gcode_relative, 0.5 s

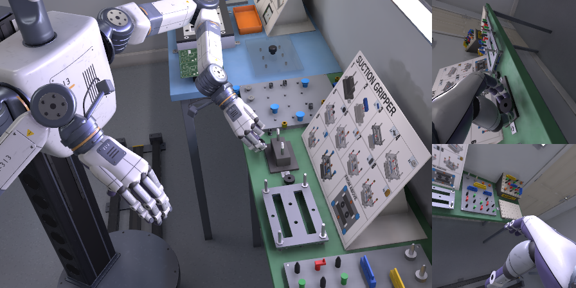R 478 -262 1129, 0 0 -100, 100 0 0, 96, tips 15 -12 123, 21 106 124, 4 106 125, -13 107 122, -28 104 102. L 481 251 854, 50 31 -81, -59 80 -6, 23, tips 15 -28 124, 23 -66 125, 6 -65 125, -10 -41 57, -22 -41 51. Base. Camera 934 -709 1754, -40 65 -64, 89 45 -10

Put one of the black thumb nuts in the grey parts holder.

T2 G91 G1 X-3.3 Y25.6 Z25.3 A-5.0 B2.8 C10.0 S7.4
T2 M100 (ring) 0.2 -2.0 -0.7
